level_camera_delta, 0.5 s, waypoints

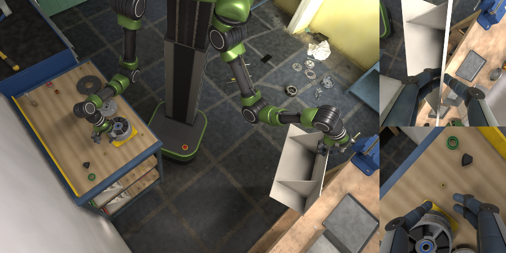R -356 1215 509, -12 97 -23, -99 -11 4, 39, tips 0 -28 145, 12 27 146, -12 27 147. L 645 936 368, 21 97 -9, 89 -23 -39, 0, tips 0 6 145, 12 -8 146, -12 -8 146. Base. Camera 2176, 6 89 45, 100 -7 0

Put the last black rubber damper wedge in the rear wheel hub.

R476501475482438544499t500500500i500500500m500500500 L500499500t500478487i500520489m500521488 B500500500
